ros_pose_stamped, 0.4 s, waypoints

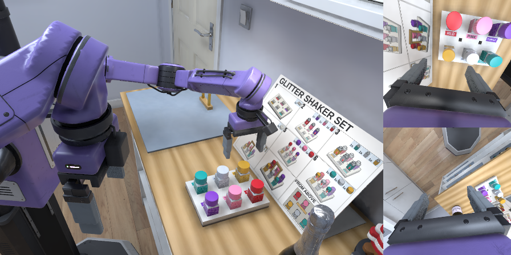R 335 -262 323, 0 0 -100, 0 100 0, 94. L 588 101 127, 1 0 -100, -93 -36 -1, 94. Base. Camera 490 -527 654, -7 81 -59, 100 9 1
right_pose: {position: {x: 0.3349, y: -0.2616, z: 0.3227}, orientation: {x: 0.000, y: 1.000, z: 0.001, w: 0.000}}
right_gripper: {position: 0.0940}
left_pose: {position: {x: 0.5881, y: 0.1010, z: 0.1270}, orientation: {x: -0.826, y: 0.564, z: -0.002, w: 0.002}}
left_gripper: {position: 0.0940}
base: {forward: 0.0000, left: 0.0000, turn_left: 0.000}

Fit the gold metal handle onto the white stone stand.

right_pose: {position: {x: 0.3344, y: -0.2605, z: 0.3230}, orientation: {x: 0.000, y: 1.000, z: 0.000, w: 0.000}}
left_pose: {position: {x: 0.5465, y: 0.2357, z: 0.1976}, orientation: {x: -0.938, y: 0.346, z: 0.000, w: 0.000}}
